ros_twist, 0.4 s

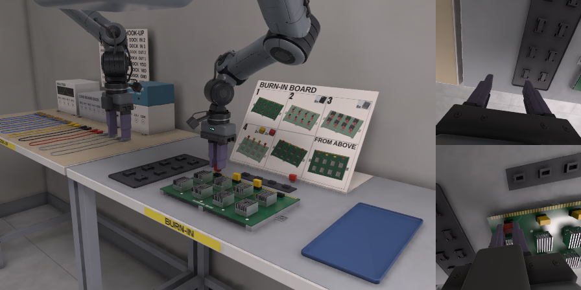R 380 88 55, 0 0 -100, 0 -100 0, 19. L 240 371 123, 0 0 -100, 0 -100 0, 60. Base. Camera -408 -631 403, 71 65 -26, 68 -74 1

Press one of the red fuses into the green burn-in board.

right_twist: {linear: {x: 0.000, y: -0.002, z: -0.011}, angular: {x: 0.00, y: 0.00, z: 0.00}}
right_gripper: {position: 0.000}
left_twist: {linear: {x: 0.000, y: 0.000, z: 0.000}, angular: {x: 0.00, y: 0.00, z: 0.00}}
left_gripper: {position: 0.060}
cmd_vel: {linear: {x: 0.000, y: 0.000}, angular: {z: 0.000}}
